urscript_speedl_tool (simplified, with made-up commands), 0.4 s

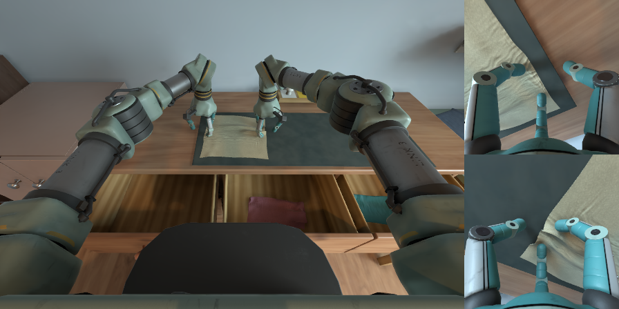R 134 501 541, 8 100 -1, -100 8 4, 49, tips 0 -36 144, 28 16 144, -25 15 143. L -113 499 550, -9 100 2, -100 -9 3, 66, tips 0 46 146, 32 -19 145, -35 -20 145. Base. Head 0 50. Camera 1393, 0 77 63, 100 0 0

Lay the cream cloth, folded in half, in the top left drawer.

right: speedl(in_tool([0.000, 0.007, 0.001, 0.00, 0.00, 0.00]), a=5)
right: rq_move(138)
right: set_thumb([0.000, -0.036, 0.013])
right: set_index([0.052, 0.030, 0.022])
right: set_middle([-0.056, 0.032, 0.021])
left: speedl(in_tool([0.001, -0.009, 0.002, 0.00, 0.00, 0.00]), a=5)
left: rq_move(149)
left: set_thumb([0.000, -0.017, -0.001])
left: set_index([-0.037, 0.021, -0.003])
left: set_middle([0.031, 0.017, -0.002])
set_base([0.000, 0.000, 0.000])
set_head([0.00, 0.00])
